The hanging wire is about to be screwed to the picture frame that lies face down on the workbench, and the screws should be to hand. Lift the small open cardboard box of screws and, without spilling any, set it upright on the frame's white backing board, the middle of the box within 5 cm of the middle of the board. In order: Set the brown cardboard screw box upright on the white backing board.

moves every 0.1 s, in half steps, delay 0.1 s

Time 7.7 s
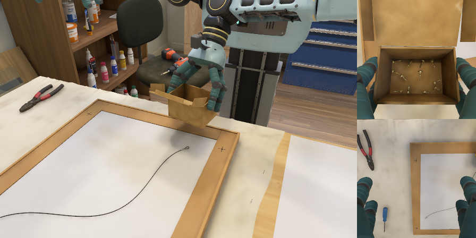C535 R439531408500600500592500461112t519434631i519566631m481566631r481434631e459484482 L507583388468582453418501558095t519556633i519445633m481445633r481556633e589525375

L410494402499526503500
L410494402499526503500
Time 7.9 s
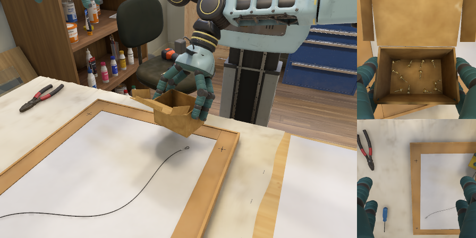C535 R439531408500600500592500461112t519434631i519566631m481566631r481434631e459484482 L498583380464582456423501564095t519556633i519445633m481444633r481556633e589526375

L410494402499526503500
L408494402498526504500
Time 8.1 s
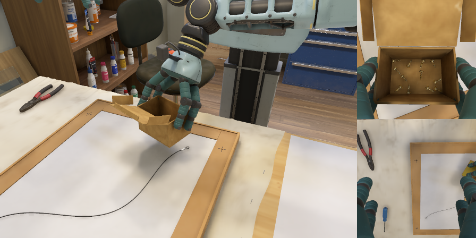C535 R439531408500600500592500461112t519434631i519566631m481566631r481434631e459484482 L490583371461583459428501569095t519556633i519445633m481444633r481556633e586527376

L408496402498526504500
L412502404498524504500
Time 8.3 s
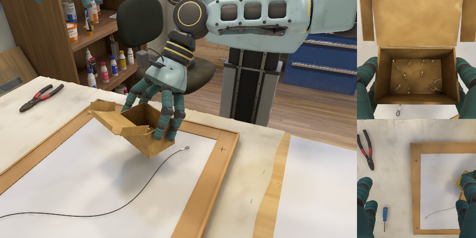C535 R439531408500600500592500461112t519434631i519566631m481566631r481434631e459484482 L482583363458583462434501575095t519555633i519445633m481444633r481556633e582530377

L423518416498522504500
L438536432499516505500
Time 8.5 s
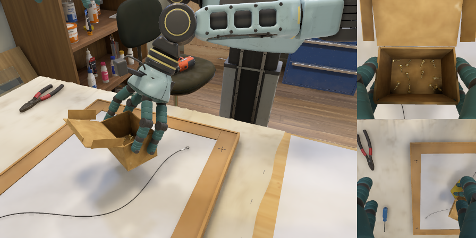C535 R439531408500600500592500461112t519434631i519566631m481566631r481434631e459484482 L474583355456583466439501579095t519556633i519445633m481444633r481556633e576532380

L461548456498510504500
L478548476
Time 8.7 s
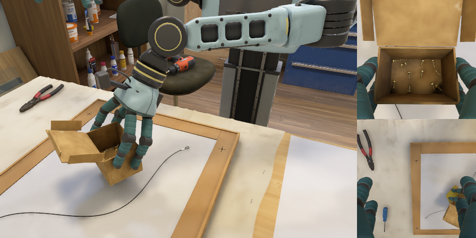C535 R439531408500600500592500461112t519434631i519566631m481566631r481434631e459484482 L468587349454583468443500582095t519556633i519445633m481444633r481556633e570536384

L492542491
L498532497
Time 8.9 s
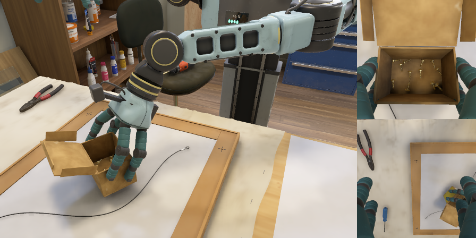C535 R439531408500600500592500461112t519434631i519566631m481566631r481434631e459484482 L466591347453582468444500583095t519556633i519445633m481444633r481556633e566539388

hold
L503508501
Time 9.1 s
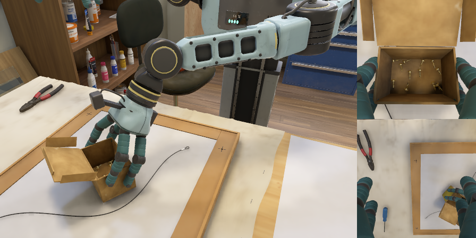C535 R439531408500600500592500461112t519434631i519566631m481566631r481434631e459484482 L466594347453582468444500583095t519556633i519445633m481444633r481556633e565541389

hold
hold
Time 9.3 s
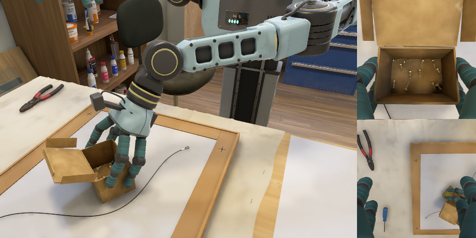C535 R439531408500600500592500461112t519434631i519566631m481566631r481434631e459484482 L466594347452582468444500583095t519556633i519445633m481444633r481556633e565542389

hold
Lt500496500i500507501m500505501r500495501
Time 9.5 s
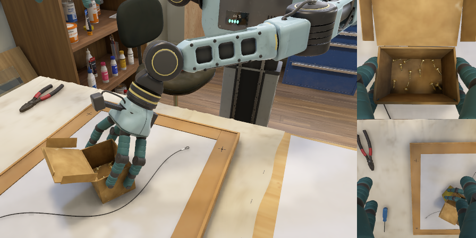C535 R439531408500600500592500461112t519434631i519566631m481566631r481434631e459484482 L466594347452582467444500583095t519556633i519445633m481444633r481556633e565542389

Lt499500500i500499500m500501500r500499500
Lt500502500i500498500m500498500r500502500
